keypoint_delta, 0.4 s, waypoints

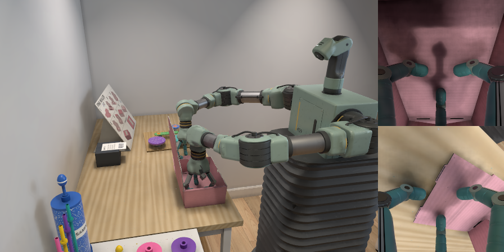R -13 666 1231, 4 98 -21, 18 -21 -96, 55, tips 0 -35 136, 31 18 136, -31 18 137. L 33 674 968, 0 100 0, -77 0 -64, 45, tips 0 30 133, 26 -15 133, -26 -16 133. Base. Camera 677, 0 38 93, 100 1 0

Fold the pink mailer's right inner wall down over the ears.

R502498483500502504501500496t500500500i500500500m500500499 L500506499498499497504499503t500500500i500499501m498500501 B500500500
